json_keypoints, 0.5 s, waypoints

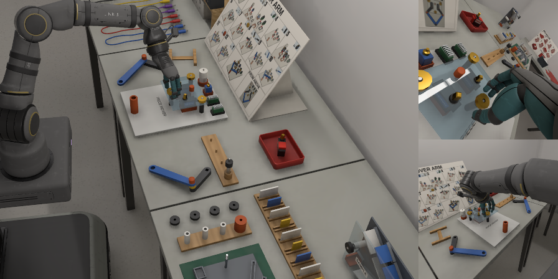R 487 106 66, 0 0 -100, 34 -94 0, 37, tips 12 15 105, 18 64 105, 3 64 105. Camera 353 -1159 1134, 14 69 -71, 99 -16 4
{"arm": {"points": [487.2, 105.8, 186.1, 477.8, 132.3, 66.0, 497.2, 78.9, 66.2], "thumb": [12.2, 14.6, 104.8], "index": [18.3, 63.9, 105.1], "middle": [3.3, 63.9, 105.1]}}

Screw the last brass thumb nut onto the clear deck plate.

{"arm": {"points": [488.4, 105.3, 197.8, 467.1, 124.5, 77.8, 508.9, 85.5, 77.8], "thumb": [12.3, 14.6, 104.9], "index": [18.2, 64.6, 105.1], "middle": [3.3, 64.3, 104.3]}}
